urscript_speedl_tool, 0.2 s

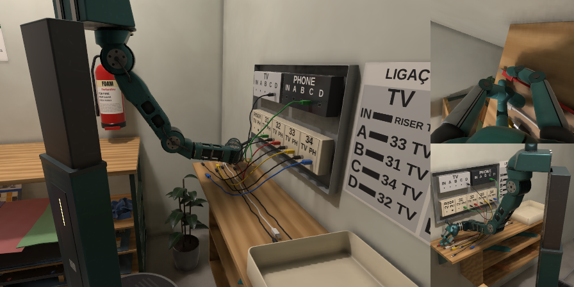R 103 461 1234, 9 64 76, -8 77 -64, 28, tips 0 30 106, 16 9 153, -16 9 153. Base. Camera 493, 0 30 95, 100 -1 0

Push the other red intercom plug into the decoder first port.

speedl(in_tool([-0.003, 0.040, 0.046, 0.00, 0.00, 0.00]), a=5)
rq_move(207)
set_thumb([0.000, 0.000, 0.000])
set_index([0.000, 0.000, 0.000])
set_middle([0.000, 0.000, 0.000])
set_base([0.000, 0.000, 0.00])
